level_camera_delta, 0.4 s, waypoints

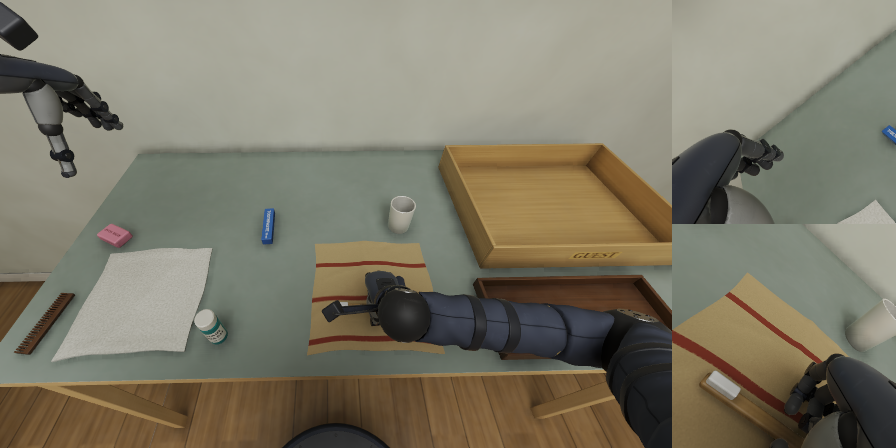R 79 586 277, 0 100 0, -2 0 100, 12, tips 17 28 106, 17 66 108, 6 44 74, -10 40 66, -22 40 59. L -358 239 367, 0 100 0, 0 0 -100, 96, tips 15 12 123, 21 -106 124, 4 -106 125, -13 -107 122, -28 -104 102. Base. Head 0 49. Camera 593, 0 75 66, 100 0 0

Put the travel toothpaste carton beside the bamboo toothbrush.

R502470500500500500499t500500500i500500500m500500500r500500500l500500500 B500500500
